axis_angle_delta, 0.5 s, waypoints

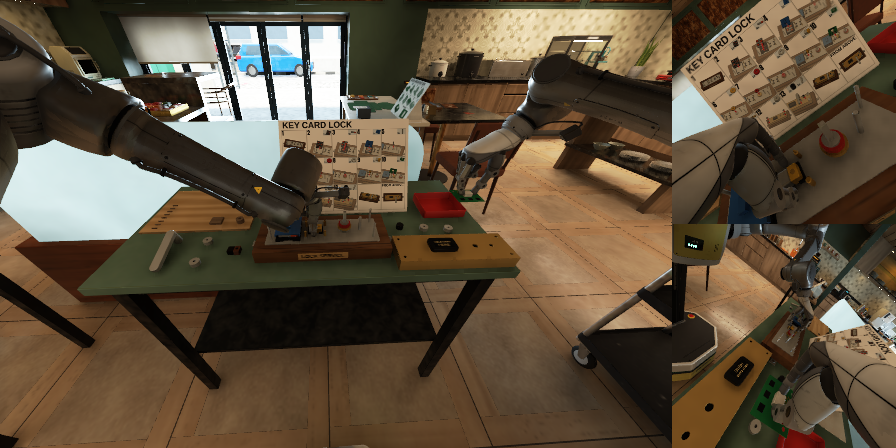R 631 -377 156, 1 0 -100, 2 100 0, 6, tips 16 35 134, 17 67 135, 7 48 70, -11 45 62. L 627 26 60, 0 0 -100, -100 0 0, 19, tips 15 -26 134, 17 -74 135, 7 -48 70, -11 -46 63. Base. Camera 142 -7 443, 79 -4 -62, -6 -100 0

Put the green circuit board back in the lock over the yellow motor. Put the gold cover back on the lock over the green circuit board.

right position: 0.1 4.3 0.1; gripper: 0.0; thumb: -0.2 0.7 -0.2; index: 0.0 -0.6 -0.2; middle: 0.0 0.0 0.0; ring: 0.0 -0.1 0.1
left position: -0.2 1.0 6.3; rotation: -0.01 -0.07 -1.00 0.5; gripper: 2.0; thumb: 0.0 0.0 0.1; index: 0.0 -0.3 0.0; middle: -0.1 0.1 1.0; ring: 0.0 0.2 0.8
base: 0.0 0.0 0.0
